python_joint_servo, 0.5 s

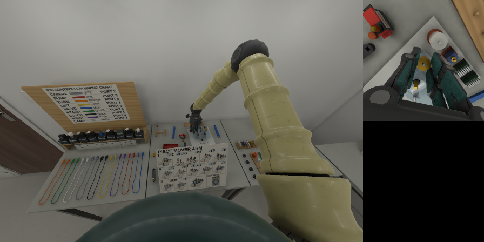R joints 112 8 14 88 -35 -30 -6, 797 -175 70, -1 0 -100, 58 -81 0, 22. Torso joints 783. Base. Head -5 45. Camera 131 -8 854, 70 -6 -71, -9 -100 0
arm.servo_j([1.946, 0.137, 0.251, 1.533, -0.615, -0.516, -0.100])
arm.gripper.move(0.022)
torso.move(0.783)
base.move(0.000, 0.000, 0.000)
head.move(-0.089, 0.785)

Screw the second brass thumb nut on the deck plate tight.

arm.servo_j([1.947, 0.129, 0.237, 1.529, -0.573, -0.507, -0.030])
arm.gripper.move(0.000)
